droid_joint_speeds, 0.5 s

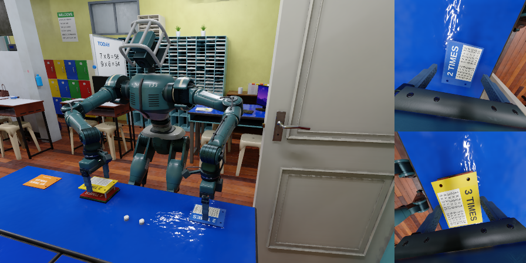R joints 76 9 -88 70 -103 85 -31, 510 -4 59, 0 0 -100, 100 5 0, 89. L joints 84 63 -105 73 94 -70 -78, 487 469 45, 0 0 -100, -100 -4 0, 104. Torso joints 351. Base. Camera 1062 596 540, -90 -28 -33, -30 95 1

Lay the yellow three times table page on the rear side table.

[0.01, 0.31, 0.02, 0.23, 0.04, 0.02, -0.09, 0.24, 0.00, 0.00, 0.00, 0.00, 0.00, 0.00, 0.00, 0.05, 0.000, 0.000, 0.000, 0.000]
